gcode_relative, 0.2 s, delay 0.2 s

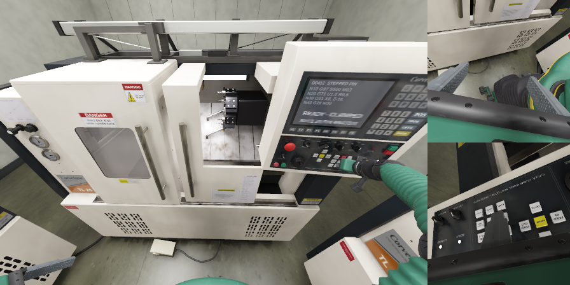R 603 -598 1412, 70 -25 -67, 34 94 1, 0. L 190 381 1394, 47 -43 -77, -52 -84 15, 110. Base. Head 1 39. Camera 127 -9 1929, 78 2 -63, 3 -100 -1

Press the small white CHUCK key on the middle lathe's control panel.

T1 G91 G1 X12.1 Y-1.0 Z-1.4
